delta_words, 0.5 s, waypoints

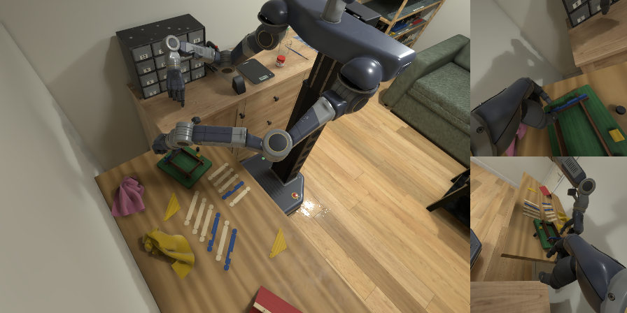R -181 771 836, 4 99 -15, 23 -16 -96, 21, tips 15 22 124, 15 72 126, 6 43 74, -10 40 66, -21 39 60. L -207 824 585, 0 100 0, 86 0 -51, 11, tips 15 -28 125, 15 -65 126, 7 -43 74, -10 -40 66, -21 -39 60. Base. Camera 904, 7 82 57, 100 -8 0

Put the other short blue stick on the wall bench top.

R right 0 tipaway 0 close 1t500500500i500500500m500500500r500500500l500500500 L down 19 near 1 close 10t500491500i502513500m500500500r500500500l500500500 B501500500
